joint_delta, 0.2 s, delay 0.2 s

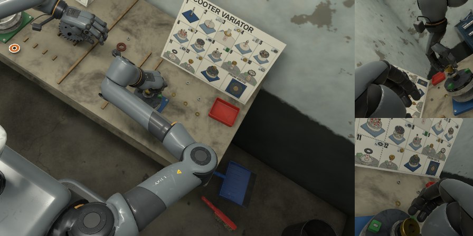R joints 73 42 -80 109 47 -100 122, 574 -57 137, 0 1 -100, 77 -64 0, 44, tips 17 16 123, 26 76 124, 6 77 125, -13 40 67. L joints 38 69 -34 93 137 -53 -68, 599 191 185, 16 -51 -84, -25 81 -54, 31, tips 17 -23 123, 26 -70 124, 6 -71 125, -15 -71 121. Torso joints 671. Base. Camera 103 -277 1106, 41 7 -91, 52 -84 17

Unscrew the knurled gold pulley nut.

R501498500497502498499493t500505500i500496500m500495500r500500500 L500500500500500500500499t500500500i500501500m500500500r500500500 B500500500
